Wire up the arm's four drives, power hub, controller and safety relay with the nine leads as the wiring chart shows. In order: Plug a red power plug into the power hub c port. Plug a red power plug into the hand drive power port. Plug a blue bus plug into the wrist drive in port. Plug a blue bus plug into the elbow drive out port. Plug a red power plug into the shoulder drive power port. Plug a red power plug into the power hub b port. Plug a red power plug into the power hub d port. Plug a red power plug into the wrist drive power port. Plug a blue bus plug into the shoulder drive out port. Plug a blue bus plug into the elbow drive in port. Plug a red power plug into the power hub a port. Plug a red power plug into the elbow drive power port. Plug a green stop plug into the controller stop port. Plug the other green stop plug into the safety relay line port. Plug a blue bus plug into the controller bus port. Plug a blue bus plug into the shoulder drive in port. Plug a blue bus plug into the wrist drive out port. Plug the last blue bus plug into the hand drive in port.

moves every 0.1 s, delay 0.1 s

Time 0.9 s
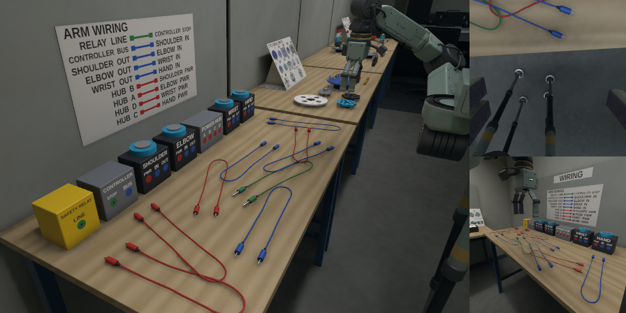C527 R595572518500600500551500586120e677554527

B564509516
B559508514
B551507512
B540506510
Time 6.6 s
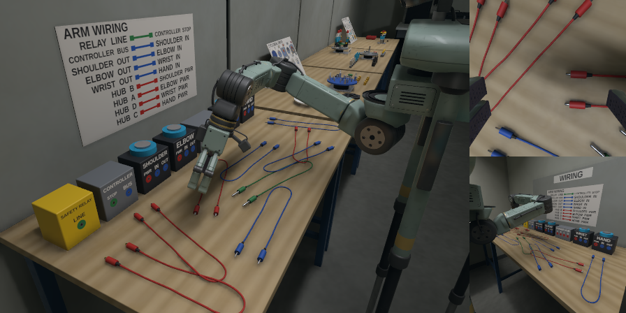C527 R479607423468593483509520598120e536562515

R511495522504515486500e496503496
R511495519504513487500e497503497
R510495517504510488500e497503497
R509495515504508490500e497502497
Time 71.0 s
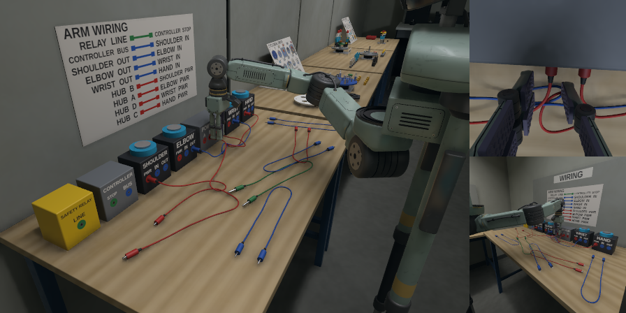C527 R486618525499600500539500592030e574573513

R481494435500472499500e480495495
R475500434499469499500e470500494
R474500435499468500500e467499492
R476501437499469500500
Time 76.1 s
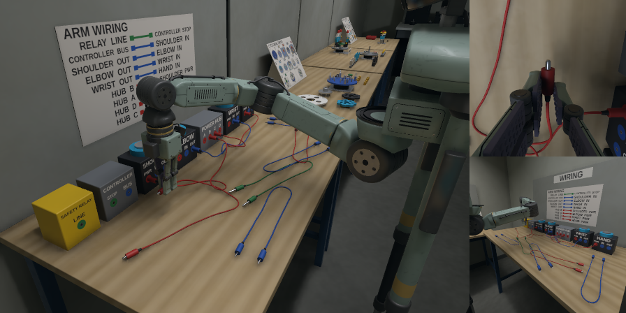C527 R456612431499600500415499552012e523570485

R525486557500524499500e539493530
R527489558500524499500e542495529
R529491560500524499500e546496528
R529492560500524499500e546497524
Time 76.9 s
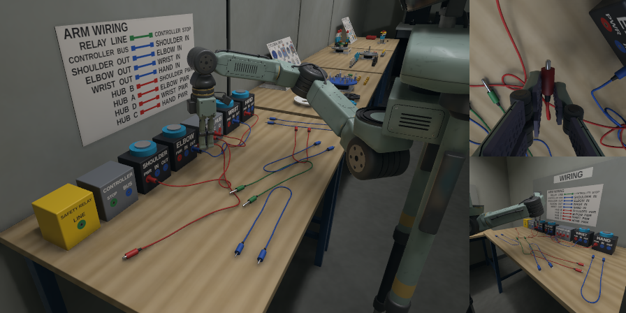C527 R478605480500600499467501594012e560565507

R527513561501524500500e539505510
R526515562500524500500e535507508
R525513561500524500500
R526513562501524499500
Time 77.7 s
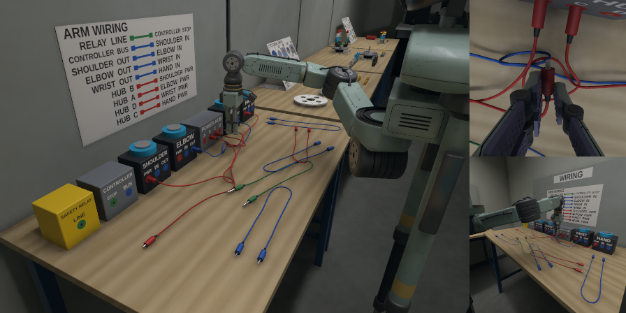C527 R500616531500600499534501594012e586568513

R491520537501511500500e482510502
R484517521
R486511510
R491504503
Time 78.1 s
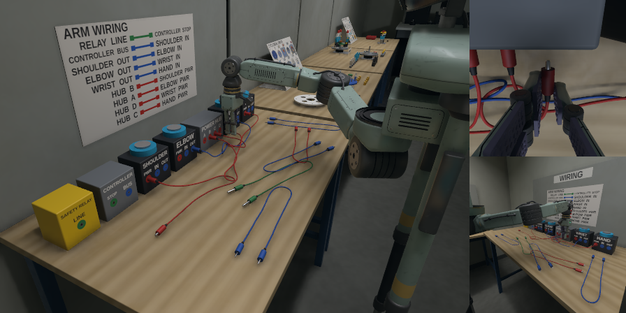C527 R497623544500600499546501589012e582572514

hold
hold
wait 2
R496500501
R493500502500499500500
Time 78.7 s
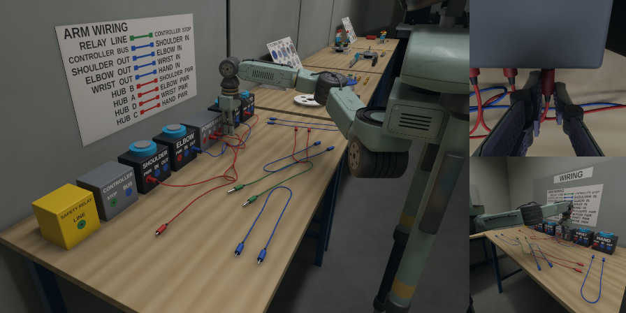C527 R495623545500600500546500589012e580573514

R493500503
R494500503
R494500502
R494500502
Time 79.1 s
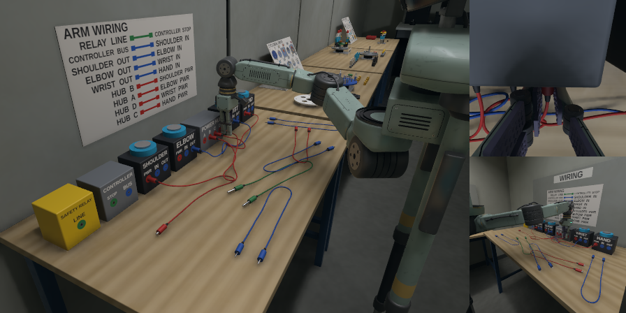C527 R493623546500600500545500589012e576573513

R493499503
R492499503
R490499504501500502500
R490500504502500503500
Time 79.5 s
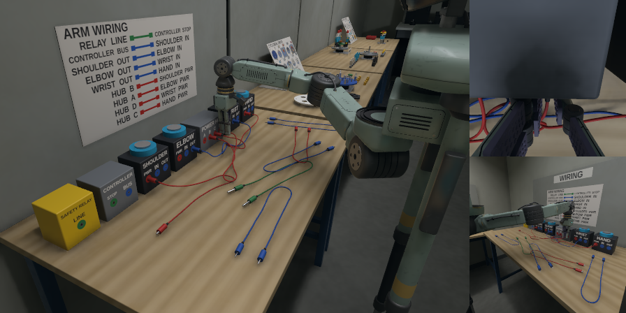C527 R491623546501600499545500589012e573574513

R492500503
hold
R495499501501500502500
R498499499501500501500
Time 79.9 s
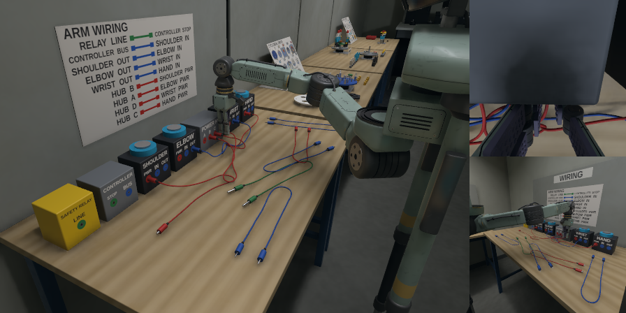C527 R491623547501600500545500589012e573574513

R499499499
hold
hold
R498499499499500501518
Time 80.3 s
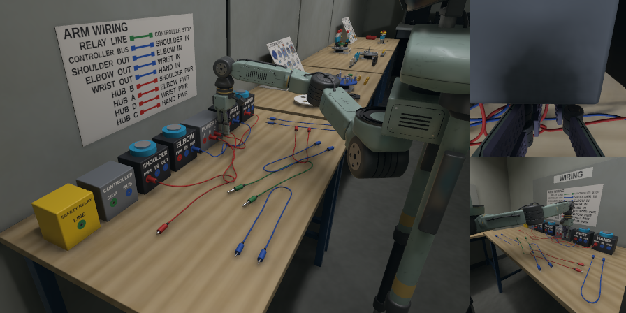C527 R491623547501600501545499589012e573574513

hold
R499499499500499500500
hold
R500500500500500500500
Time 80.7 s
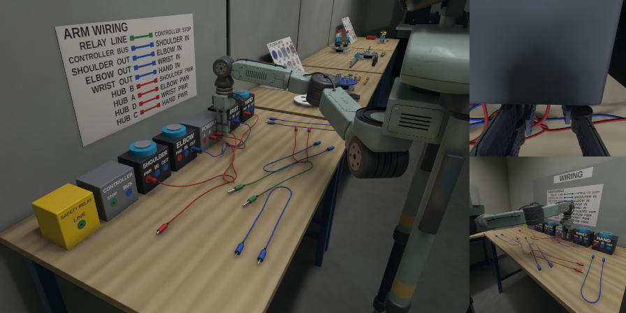C527 R490623546500600500545500589030e573574513

hold
hold
hold
R505493496e506493500
R510485490500499500500e513489500
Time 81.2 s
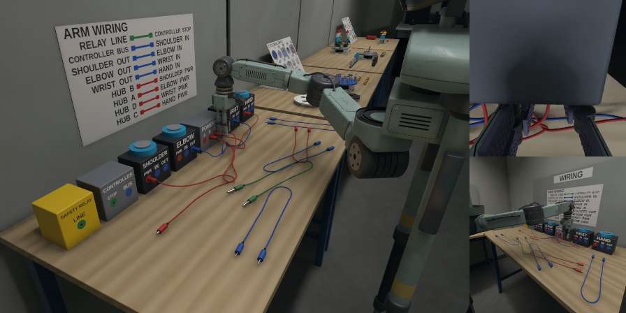C527 R490623546500600500545500589030e573574513

R512477474500494500500e520485499
R508475457500488500500e520485498
R497483445500482500500e510489498
R487493441500478500500e497496499
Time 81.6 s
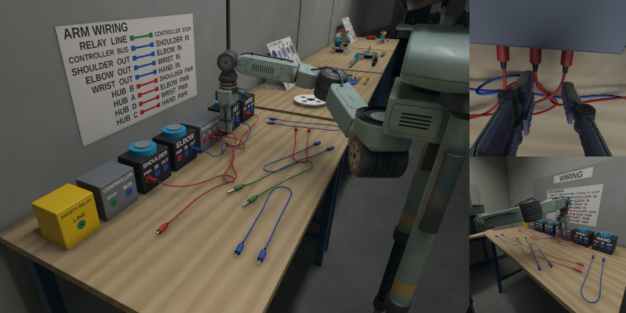C527 R494615536500600500538500593030e580568513

R480500439499476499500e487500499
R479500438499476499500e481500498
R479500435499475500500e477500497
R479500433499475500500e475501496
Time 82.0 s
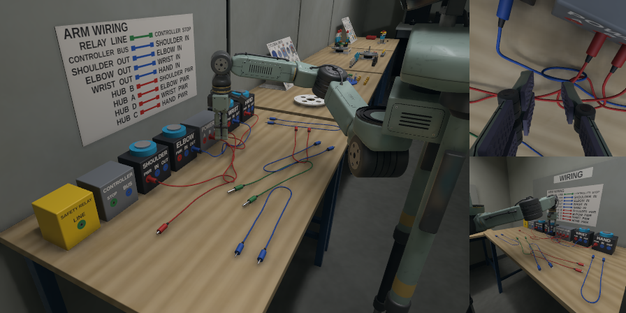C527 R488613512500600501506499600030e577567512

R479501437499476500500e470500494
R478502440499476500500e466500492
R479501439499476500500e464500490
R480500437499476500500e463500488
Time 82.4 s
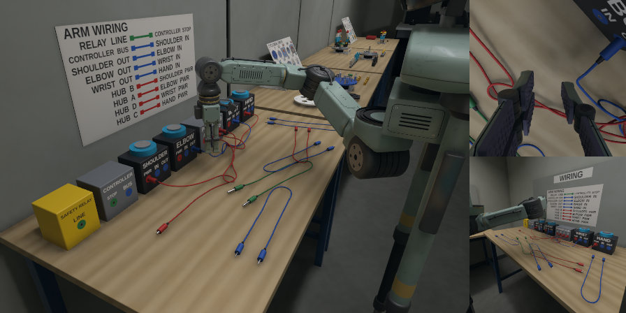C527 R479614486500600501471499596030e565567509

R479501435500476500500e458501484
R478503435500476500500e456502481
R478503435499475500500e455502477
R478502437499476500500e457501474
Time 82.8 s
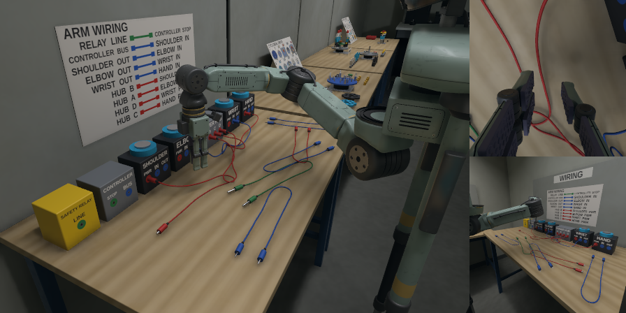C527 R470614459500600501440500580030e548567503

R478501435499476501500e456500469
R479502436500479501500e457502466
R480506437500483501500e459504464
R481510446500489500500e466504466
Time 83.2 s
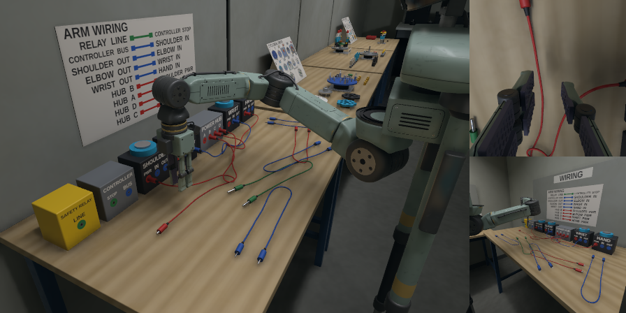C527 R461615432500600500417500555030e529567490

R485511458499494500500
R491509472
R496505487
R498502496500500501500
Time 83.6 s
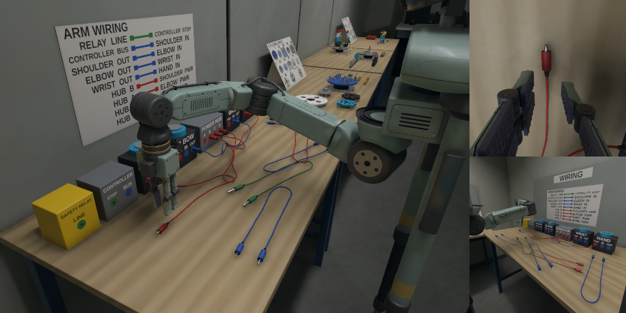C527 R455619413501600500411501546030e517569478

hold
hold
R500507501
R500515500500499500500
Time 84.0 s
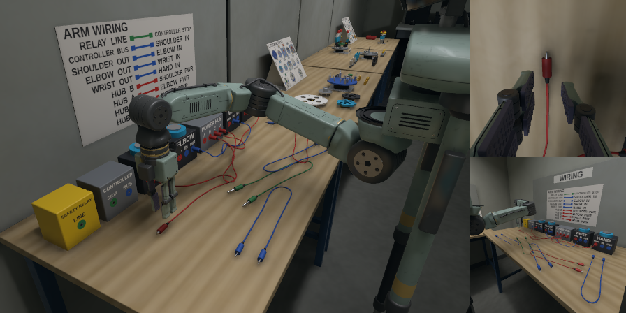C527 R455619412500600500411500546030e517569477

R500524500
R499526499499498500500e499512503
R499522500e500509503
R500516500
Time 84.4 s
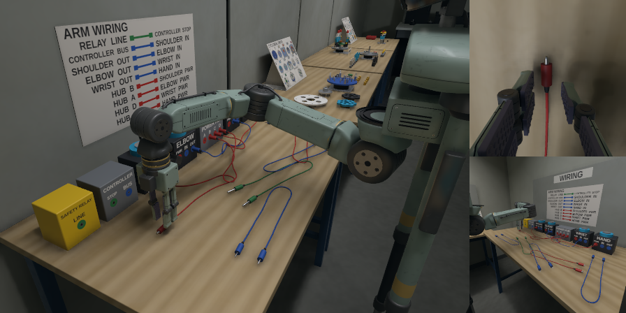C527 R455628412500600500410500544030e516574478

R501508500
hold
R500500500
hold
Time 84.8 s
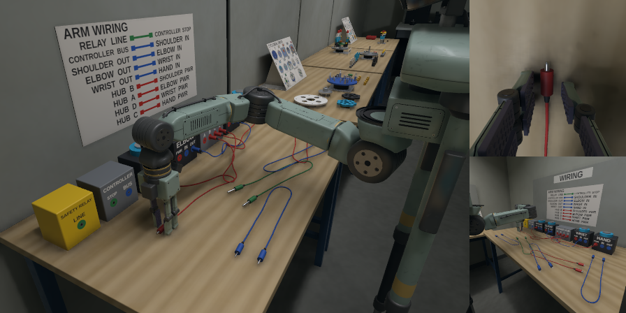C527 R455632412500600500410500544030e516576479

R500500500500500500470
hold
hold
hold
hold
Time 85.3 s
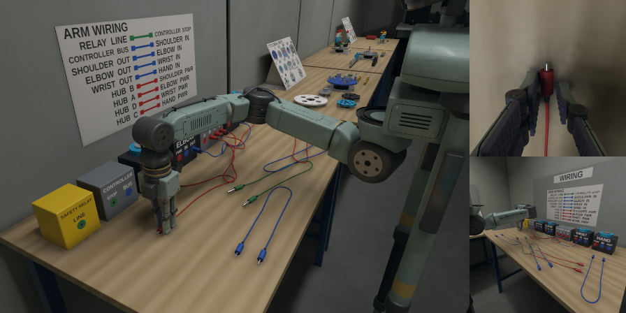C527 R455632412500600500410500544015e516576479

hold
hold
hold
hold
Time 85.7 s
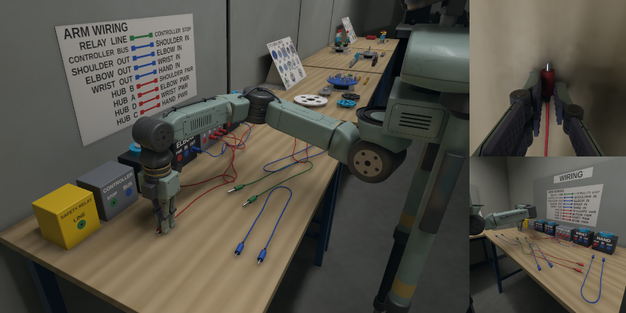C527 R455632412500600500410500544012e516576479

hold
R499489500
R499477501
R501461506500501500500e505478499
R505452514501504500500
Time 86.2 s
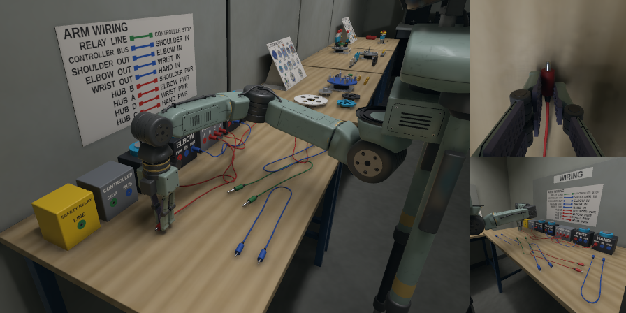C527 R455628412500600499410500544012e516574478

R512457531501510500500
R518470548500515500500
R522482559500518499500e539491536
R523486562500520499500e543491535
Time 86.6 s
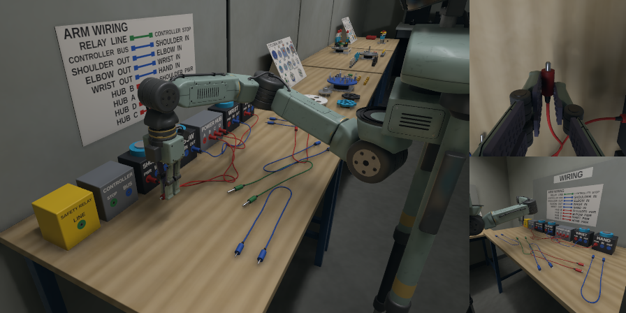C527 R459611424499600500416499555012e524566485

R525489561500520499500e544493532
R526490563500519499500e546496530
R526490565500519499500e547495526
R525489563500519500500e545496521
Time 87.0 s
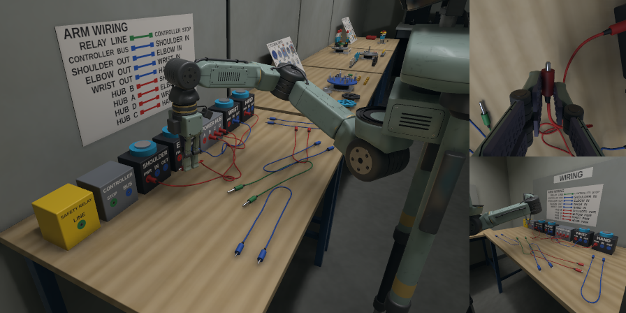C527 R469606450500600500435500576012e543563499

R524491562501520500500e542499518
R523494562501520499500e540500515
R524500561500519499500e540502513
R525507559500519499500e539504511
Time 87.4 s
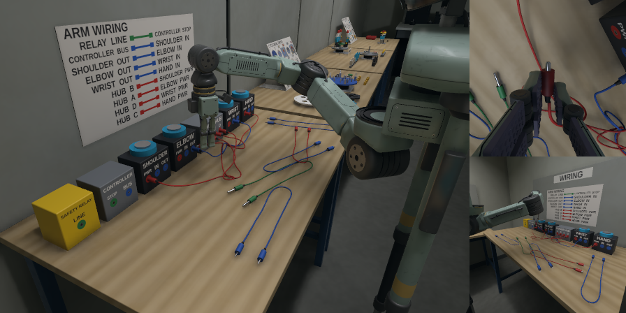C527 R479602476499600500459500591012e562562507

R525510560501519500500e537506509
R525511563501520500500e534508508
R524511560500519500500e530508506
R524510559500519500500e526505504
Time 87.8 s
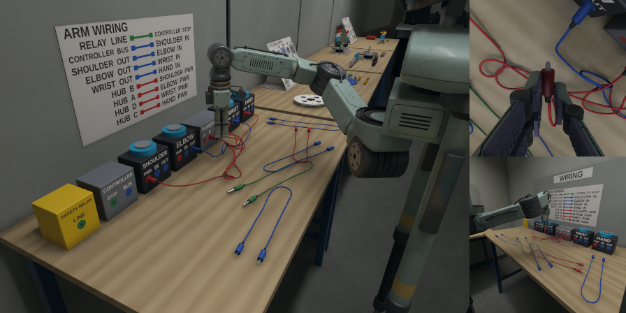C527 R489606501500600500485500599012e577565511

R524510560501519500500e524504502
R524510561501520500500e519506502
R525510559501519499500e516506501
R526509558501519499500e512505501
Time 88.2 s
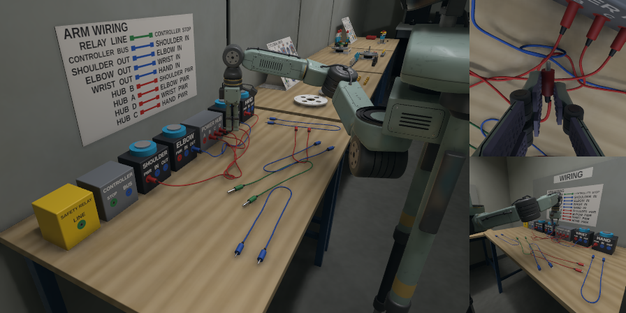C527 R499610526499600499513501599012e587568513

R523511557501519500500e508506501
R517515557501518500500e498508502
R502519549501513500500e484509502
R487520536501508500500
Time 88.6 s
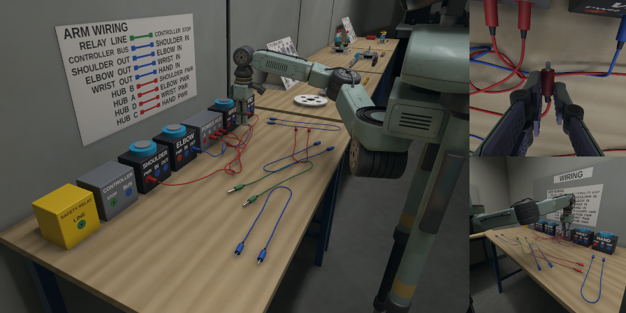C527 R509615550500600499540501592012e589571513

R482517523
R485512512
R491506505
hold
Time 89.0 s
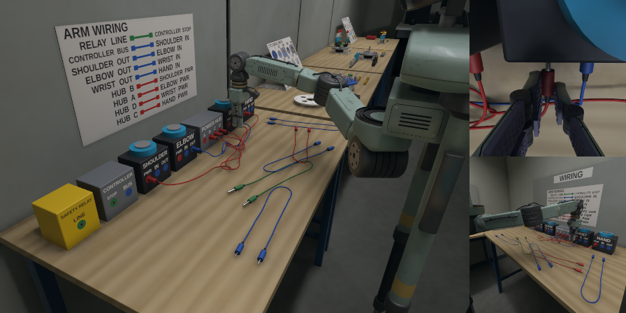C527 R504622562500600499546500589012e579574514

hold
hold
hold
hold
R498500502
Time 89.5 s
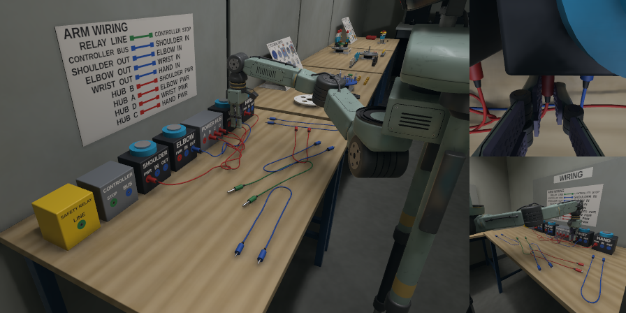C527 R503622562500600500546500589012e578575514

R497500503500499500500
R496501504
R495501504
R495501504
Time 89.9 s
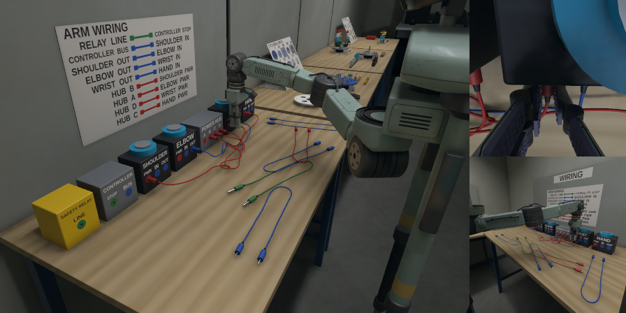C527 R502623563500600500545500589012e576575514

R494500504
R493500504
R492501505501500501500
R491501505502500502500
